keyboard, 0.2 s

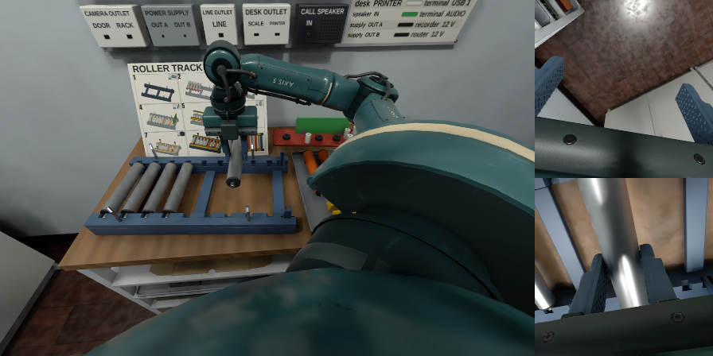R -77 316 391, 1 100 0, 100 -1 2, 31. L -528 195 -78, 0 100 0, -65 0 -76, 110. Base. Head -50 45. Camera 452, 0 71 70, 100 0 0

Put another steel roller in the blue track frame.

R> a54 r1 s10 e1 x12
